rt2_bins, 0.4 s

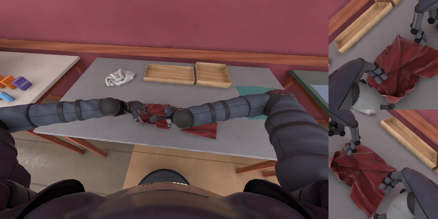R 421 -18 61, -2 12 -99, 99 10 0, 50, tips 15 15 125, 24 79 125, 7 79 125, -10 40 66, -21 39 60. L 456 132 54, -5 -11 -99, -91 42 0, 50, tips 15 -14 125, 23 -80 126, 6 -79 125, -10 -40 66, -21 -39 60. Base. Head 0 54. Camera 123 0 585, 58 0 -81, 0 -100 0

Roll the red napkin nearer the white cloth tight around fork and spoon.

0 128 138 117 128 128 128 124 128 128 128 128 128 128 128 128 128 128 128 128 128 128 128 127 128 121 128 128 128 122 128 127 128 128 128 128 128 128 128 128 128 128 128 128 128 128 128 128 128 128
